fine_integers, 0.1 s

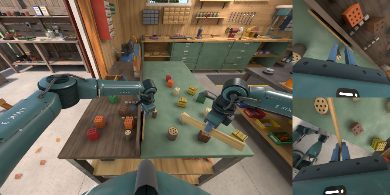R 377 -276 191, 0 0 -100, 65 -76 0, 7. L 531 11 129, 21 10 -97, 82 52 23, 23. Base. Head 0 40. Camera 114 0 589, 77 0 -64, 0 -100 0
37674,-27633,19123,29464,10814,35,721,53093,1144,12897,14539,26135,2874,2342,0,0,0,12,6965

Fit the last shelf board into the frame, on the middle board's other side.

37676,-27631,19138,29463,10813,36,28,53106,1062,12901,16681,25037,2754,2342,-6,14,1,8,6965
